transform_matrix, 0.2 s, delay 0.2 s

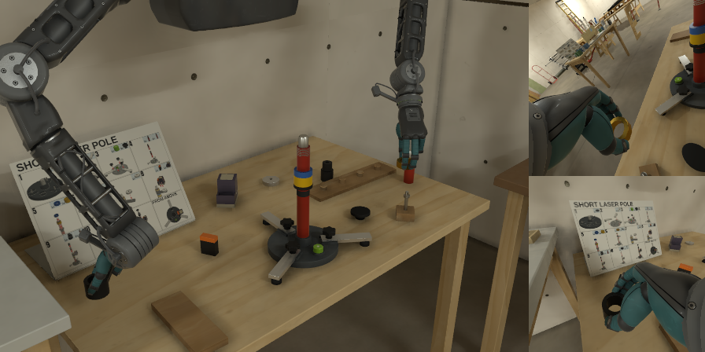R 87 -450 99, -34 -42 -84, -77 63 -1, 43, tips 15 16 124, 24 74 125, 7 75 125, -10 42 56. L 269 338 204, 0 0 -100, -79 62 0, 42, tips 16 -17 124, 24 -73 125, 6 -74 125, -10 -43 56. Base. Camera 1100 -794 805, -71 56 -42, 63 77 -2
right matrix: -0.535 -0.773 -0.340 0.087 -0.648 0.634 -0.422 -0.450 0.542 -0.006 -0.840 0.099; gripper: 0.043; thumb: 0.015 0.016 0.124; index: 0.024 0.074 0.125; middle: 0.007 0.075 0.125; ring: -0.010 0.042 0.056
left matrix: -0.616 -0.788 0.002 0.269 -0.788 0.616 0.002 0.338 -0.002 -0.001 -1.000 0.204; gripper: 0.042; thumb: 0.016 -0.017 0.124; index: 0.024 -0.073 0.125; middle: 0.006 -0.074 0.125; ring: -0.010 -0.043 0.056
base: 0.000 0.000 0.000

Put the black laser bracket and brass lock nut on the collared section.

right matrix: -0.606 -0.698 -0.382 0.102 -0.587 0.716 -0.378 -0.402 0.537 -0.005 -0.843 0.171; gripper: 0.027; thumb: 0.017 0.037 0.120; index: 0.023 0.063 0.123; middle: 0.006 0.064 0.122; ring: -0.010 0.043 0.056
left matrix: -0.616 -0.788 0.002 0.270 -0.788 0.616 0.003 0.339 -0.003 0.000 -1.000 0.205; gripper: 0.027; thumb: 0.017 -0.038 0.120; index: 0.023 -0.063 0.123; middle: 0.006 -0.064 0.122
